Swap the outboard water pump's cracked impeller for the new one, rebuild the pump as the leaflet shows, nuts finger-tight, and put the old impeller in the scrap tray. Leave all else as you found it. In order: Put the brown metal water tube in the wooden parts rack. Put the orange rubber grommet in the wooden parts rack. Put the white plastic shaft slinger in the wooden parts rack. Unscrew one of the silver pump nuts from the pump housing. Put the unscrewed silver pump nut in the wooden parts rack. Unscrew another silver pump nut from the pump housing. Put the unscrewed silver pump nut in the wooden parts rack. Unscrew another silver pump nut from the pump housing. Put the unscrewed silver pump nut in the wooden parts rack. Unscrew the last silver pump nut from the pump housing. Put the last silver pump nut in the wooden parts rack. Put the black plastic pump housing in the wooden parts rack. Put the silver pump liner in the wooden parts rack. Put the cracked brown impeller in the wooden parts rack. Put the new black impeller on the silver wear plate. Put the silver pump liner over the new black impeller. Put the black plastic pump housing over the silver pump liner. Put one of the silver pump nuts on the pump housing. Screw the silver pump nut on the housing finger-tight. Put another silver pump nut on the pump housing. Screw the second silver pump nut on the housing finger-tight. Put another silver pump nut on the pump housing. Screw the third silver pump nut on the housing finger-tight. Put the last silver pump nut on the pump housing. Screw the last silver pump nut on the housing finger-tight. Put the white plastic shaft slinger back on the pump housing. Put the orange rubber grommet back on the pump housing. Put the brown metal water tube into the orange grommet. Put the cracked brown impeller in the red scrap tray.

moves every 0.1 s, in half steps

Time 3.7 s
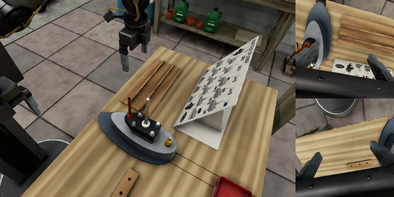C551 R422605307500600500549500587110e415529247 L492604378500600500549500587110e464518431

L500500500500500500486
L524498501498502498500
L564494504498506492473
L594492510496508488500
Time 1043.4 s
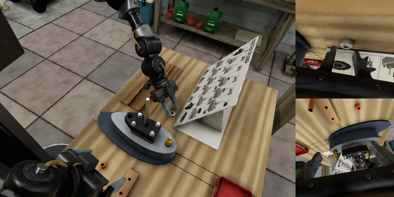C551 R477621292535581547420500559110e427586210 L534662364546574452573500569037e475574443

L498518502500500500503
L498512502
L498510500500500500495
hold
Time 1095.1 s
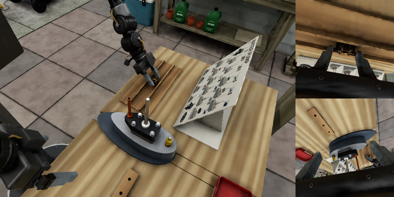C551 R453604291530590532427500568110e439532209 L516662411554578469549500587044e452561467

L500500500500500500460
L500500500500500500490
L500500500500500500490
L500500500500500500490
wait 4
L500484500
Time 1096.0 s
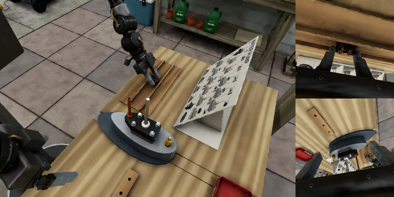C551 R453604291529590532427500568110e439532209 L516662411554578470549500587041e452561467

L500464500
L500442500
L500428498
L503420496
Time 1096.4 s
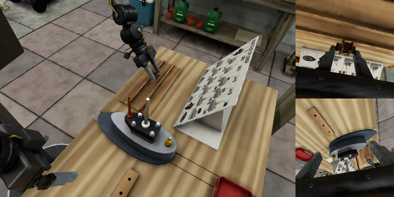C551 R454604291529590532427500568110e439532209 L516650411554578470549500587041e449555470

L507416495
L511414492
L512416490
L514416486
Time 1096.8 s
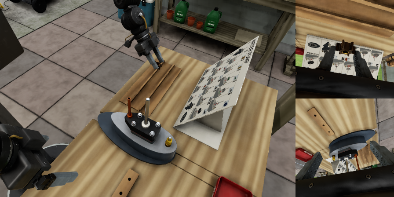C551 R454604291529590532427500568110e439532209 L518632409554578470549500587041e445548473

L516416486
L517416484
L517416484
L519416483
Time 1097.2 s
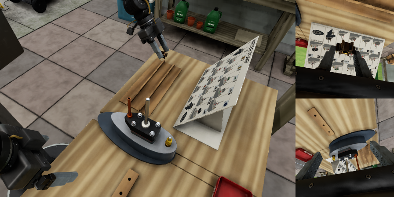C551 R454604291529590532427500568110e439532209 L521615406554578470549500587041e444544473

L519416481
L519420483
L517426484
L512440486
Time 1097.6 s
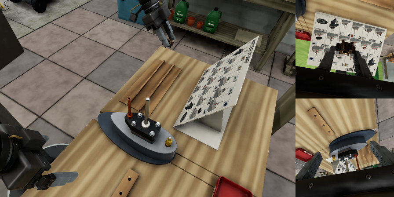C551 R454604291529590532427500568110e439532209 L524599403554578469549500587041e448543472

L508454489
L505474493
hold
hold
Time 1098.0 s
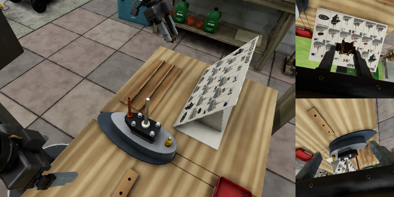C551 R454604291529590532427500568110e439532209 L525595401554578470549500587041e450543470

hold
B500500497
B500500489
B500500478
R499500496 L499498496 B500500466
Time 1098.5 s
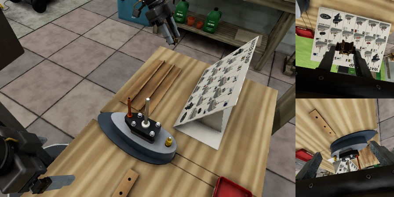C551 R452604288530590531429500570110e435532207 L528595397553578468552500585041e454543468

L501498494 B500500455
L501498494 B500500446
B500500438
B500500431
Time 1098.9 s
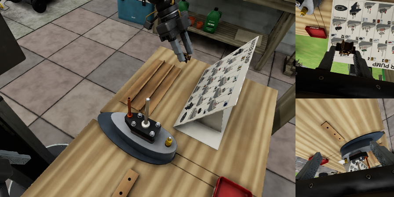C551 R444604275535590526441500580110e414532198 L536595370548578460565500576041e475543452

L500500498 B499500426
R498500498 B499500424
L498498498 B499500422
B500500421
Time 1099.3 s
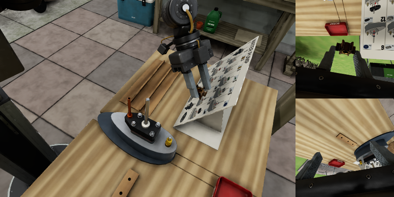C551 R429604259540590517461500592110e383532190 L540595330537578450580500560041e500543424

B499500424
B499500429
B499500434
B500500442
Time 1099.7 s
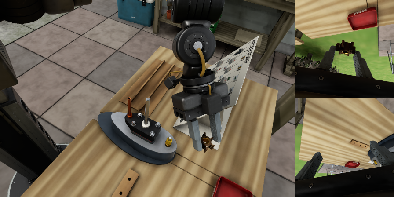C551 R412604247543590508481500598110e352532190 L536595293526578443591500541041e517543393

B499500450
L501500502 B499500461
R501500502 B499500471
L501500504 B500500483
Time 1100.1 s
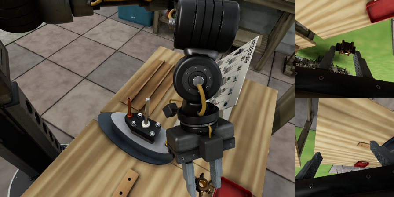C551 R401604242544590503494500600110e334532193 L530595272518578441596500529041e523543374

R504500502 L502500506
hold
hold
hold
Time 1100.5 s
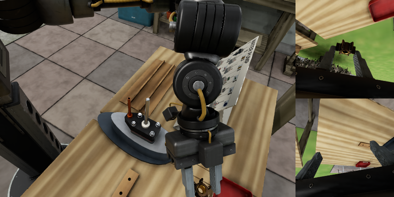C551 R401604242543590502495500600110e333532194 L530595271518578440596500528041e524543373

hold
hold
hold
hold
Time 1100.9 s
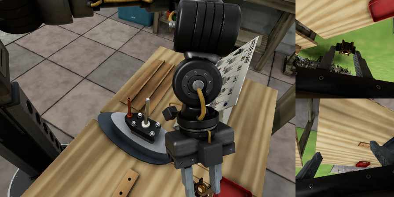C551 R401604242543590502495500600110e333532194 L529595271518578440596500528041e524543373

L514512502500496500500
L527524503501490502500
L538536505503484500500
L543542506503480500500
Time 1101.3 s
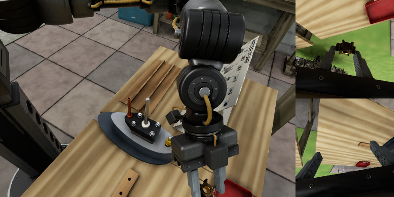C551 R401604242544590502495500600110e333532194 L534599272521579442594500534041e524544373

L553548509503476500500
L559552510503474500500
L559556510503474500500
L557556508500474500500
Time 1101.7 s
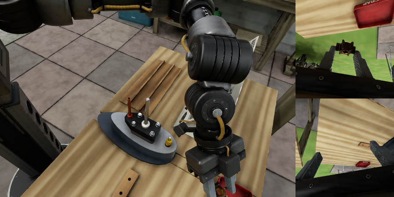C551 R401604242543590502495500600110e333532194 L545609273529580448587500549041e524546370

L557558508500474500500
L555562508499474498500
L551564506499474498500
L545566505499474498500
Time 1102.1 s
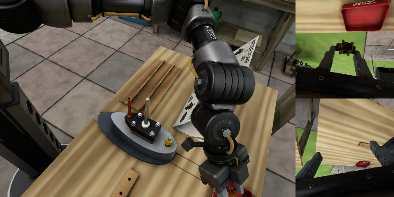C551 R401604242543590502495500600110e333532194 L557622275538580454576500564041e525551367

L541566505498474497500
L536566506498474497500
L533570506498478497500
L531568502498484497500
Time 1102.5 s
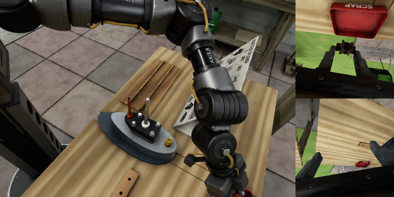C551 R401604242543590502495500600110e333532194 L565636276547579461564500577041e525558362

L530566504498490497500
L523562505499496498500e498524480
L517552503
L513538501
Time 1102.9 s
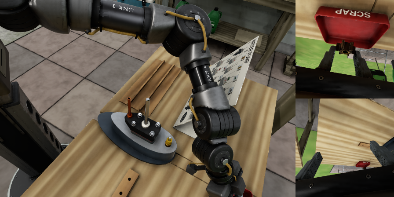C551 R401604242543590502495500600110e333532194 L570648276550578462561500579041e525563358

L506524501
hold
hold
hold
hold
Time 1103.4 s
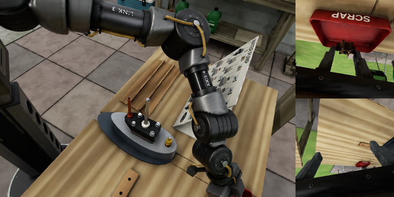C551 R401604242543590502495500600110e333532194 L571652276550578462561500579041e524565357

hold
L499498498
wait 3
L502512499
L504526499
L506540498
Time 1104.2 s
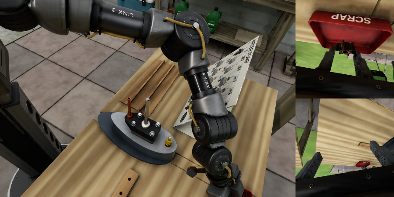C551 R401604242544590502495500600110e333532194 L571654276549578462561500579041e524566356

L507544495
L503542498
L500534500
L500518500
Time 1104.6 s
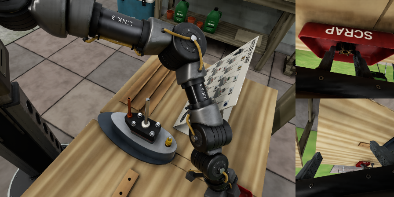C551 R401604242543590502495500600110e333532194 L572662276550578462561500579042e523571352

hold
L498508501
hold
hold
L498504501501500502516
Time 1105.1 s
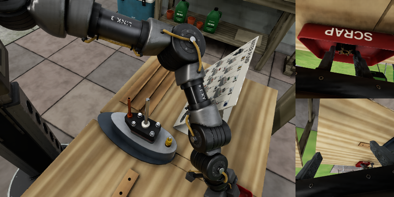C551 R401604242544590502495500600110e333532194 L572662275550578462561500579041e523571352

L500500500
hold
hold
hold
hold
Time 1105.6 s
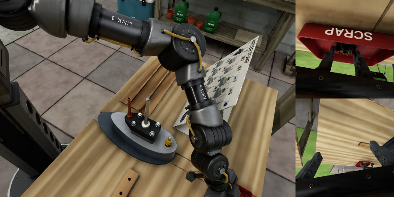C551 R401604242543590502495500600110e333532194 L572662275549578462561500579041e523571352

hold
hold
hold
L497480500
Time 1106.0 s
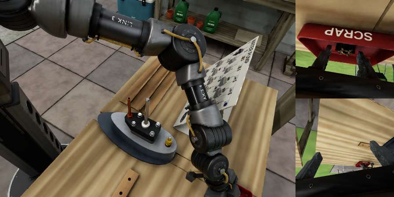C551 R401604242543590502495500600110e333532194 L572662276549578462561500579057e523571352

L496460501
L492440503
L487432506500500500504
L482424506
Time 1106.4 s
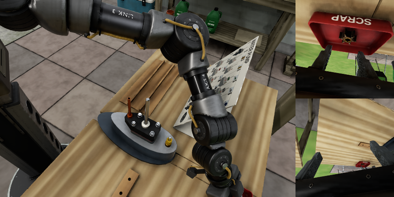C551 R401604242543590502495500600110e333532194 L571652276550578462561500579057e524565357

L477420502500502500518
L469416498500508500500
L460420496501516502517
L454422494501520502500
